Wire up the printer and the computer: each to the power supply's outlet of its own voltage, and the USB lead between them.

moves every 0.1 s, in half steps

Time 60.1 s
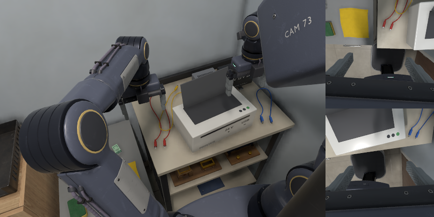C547 R557635392500600500596500528110e605561332 L473636372500600500596500528110e461561297

R500498497 L500498497500500500497
L500504506
L501514517500500500490
L501530535
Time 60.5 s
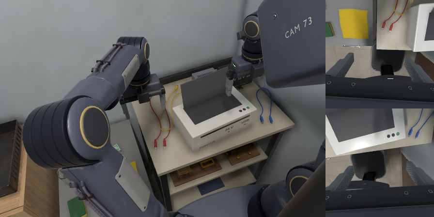C547 R557635392500600500596500528110e605561332 L474638375500600500596500528101e461561299

L500542551500500500486
R501500499 L501550562
L501550565501500501493
L501550568
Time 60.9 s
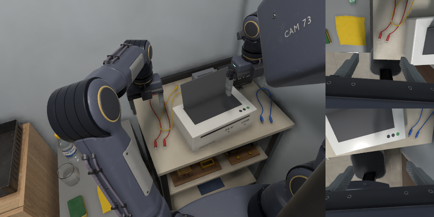C547 R557635392500600500596500528110e605561332 L474648388500600500596500527086e463565312

L501550565503500500494
L501550565
L500550567500500500497
L501542557
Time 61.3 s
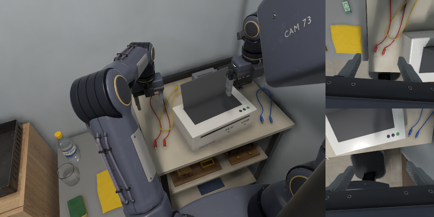C547 R557635392500600500596500528110e605561332 L474659402500600500596500528077e465572327

L500532540
R500498497 L501518523503500500500
L501506508
hold
hold
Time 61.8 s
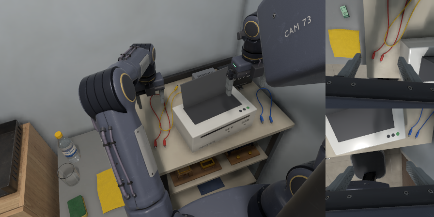C547 R557635392500600500596500528110e605561332 L474662406500600500596500528077e466576333

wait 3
L500496497
hold
L500498497
hold
hold
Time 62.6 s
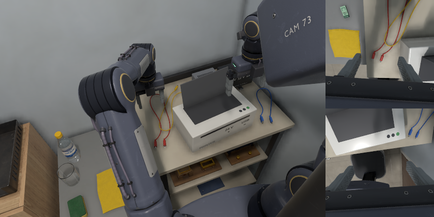C547 R557635392500600500596500528110e605561332 L474662406500600500596500527077e466576333

L500510506500498500495
L500522518500498500484
L501540535500498500500
L500550548500496500473
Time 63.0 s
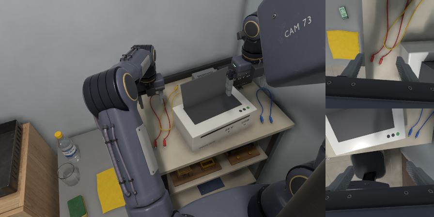C547 R557635392500600500596500528110e605561332 L474666410500600500596500529063e466579337

L501560557500494500500
L499562558501494501488
L501562557503496500500
L499562555503496500491
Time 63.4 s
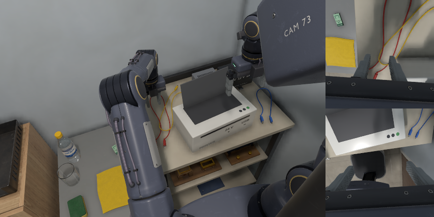C547 R557635392500600500596500528110e605561332 L474679422500600500595500532038e469591349

L498564544501496499500
L499564531500496500497
L500556516
L500540506
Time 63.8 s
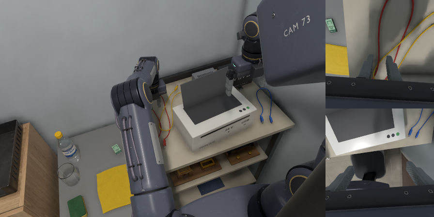C547 R557635392500600500596500528110e605561332 L474692429500600500594500534026e470604357

L499520499
hold
hold
hold
L500500497
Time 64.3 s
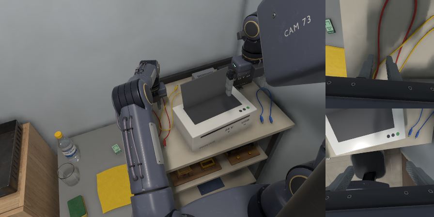C547 R557635392500600500596500528110e605561332 L474695429500600500594500534026e470605357

L499504499
L499510499
L497512497
L498510496
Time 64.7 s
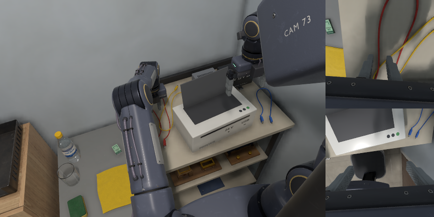C547 R557635392500600500596500528110e605561332 L474697429500600500594500534026e470606358

L500510497
L501510499
L499510499
L499510499
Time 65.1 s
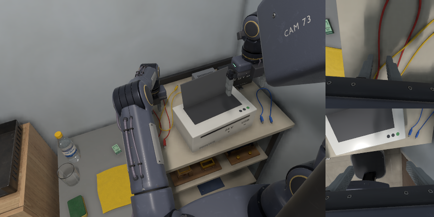C547 R557635392500600500596500528110e605561332 L473699429500600500594500534026e470607358

L500510497
L501510499
L500508497
L500506497
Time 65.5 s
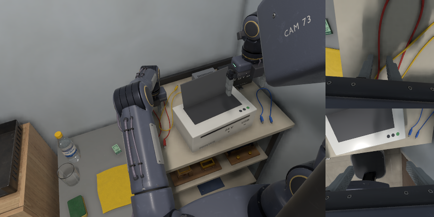C547 R557635392500600500596500528110e605561332 L473701429500600500594500534026e470608359

L500506497
L501506499
L500506500
L499506499
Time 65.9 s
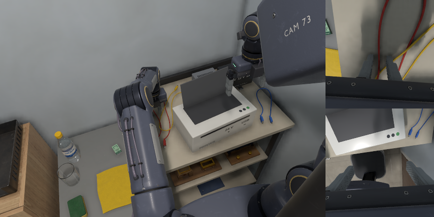C547 R557635392500600500596500528110e605561332 L474703429500600500594500534026e470609359

L500506497
L500506497
L501506499
L499506499
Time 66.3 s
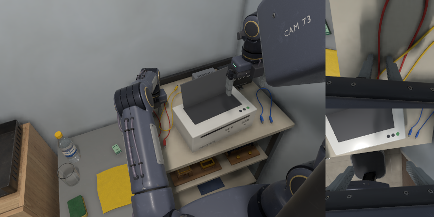C547 R557635392500600500596500528110e605561332 L474704429500600500594500534026e470610360

L499506499
L500498497
hold
hold
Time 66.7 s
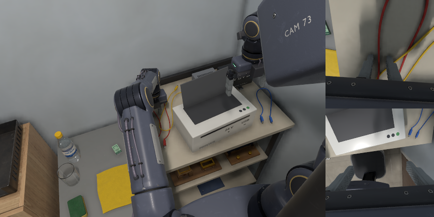C547 R557635392500600500596500528110e605561332 L474705429500600500594500534026e470610360

hold
hold
hold
L499498499500500500496
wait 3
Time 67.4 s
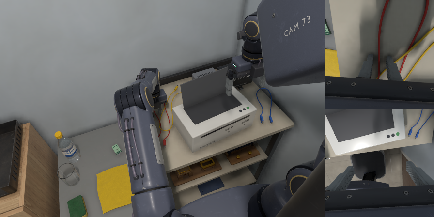C547 R557635392500600500596500528110e605561332 L473705429500600500594500534023e470610360

L501498499501500501496
hold
L500498497500500500496
hold
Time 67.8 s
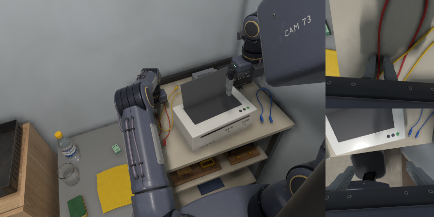C547 R557635392500600500596500528110e605561332 L473704429499600500594501534015e470610360

L500500497500500500496
hold
L501498499500500500497
hold
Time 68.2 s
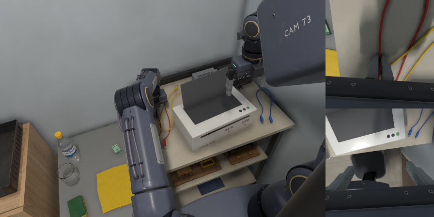C547 R557635392500600500596500528110e605561332 L473705429499600500594501534005e470610360

L499498499501500499497
hold
hold
hold
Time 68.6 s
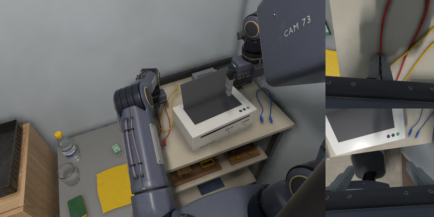C547 R557635392500600500596500528110e605561332 L473705429500600501594500534003e470610359

L501494496
L500488494500500500506
L501476493
L501466490
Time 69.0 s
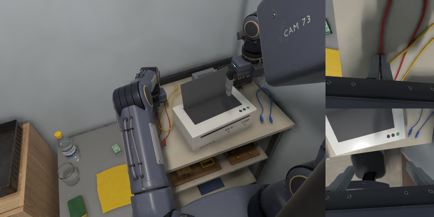C547 R557635392500600500596500528110e605561332 L473702429500600501594500534003e470608359

L499456489
L499452489
L498450487
L499452486
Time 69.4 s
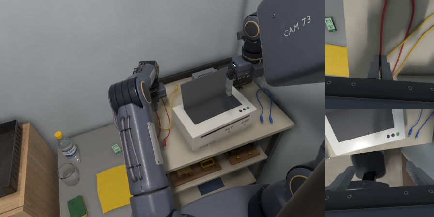C547 R557635392500600500596500528110e605561332 L473692427500600501594500534003e470601355

L500452484
L502452483500502500500
L502452480
L500452479
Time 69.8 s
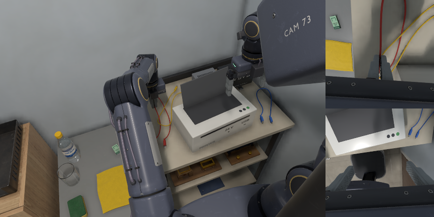C547 R557635392500600500596500528110e605561332 L474683423500600501594500534003e469594351

L500452479499502501500
L500452479
L501452477500504500500
L501454477
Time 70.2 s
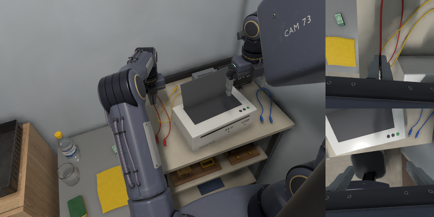C547 R557635392500600500596500528110e605561332 L474673419499600501595500532003e469588346

L502454480499502499500
L500452484499502499500
L499450489500502500500
L499450489500502500500
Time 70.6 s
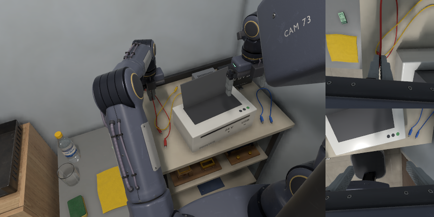C547 R557635392500600500596500528110e605561332 L474663417500600501595500530003e468583342

L499450492500504500500
L501452493
L500454494
L500460494500502500500
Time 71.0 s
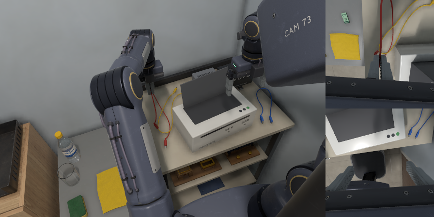C547 R557635392500600500596500528110e605561332 L474654416500600500596500529003e468580339

L500470497
L501482496
L500490497
hold
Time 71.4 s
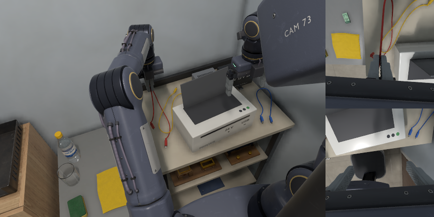C547 R557635392500600500596500528110e605561332 L474651415500600500596500528003e469579338

hold
hold
hold
hold
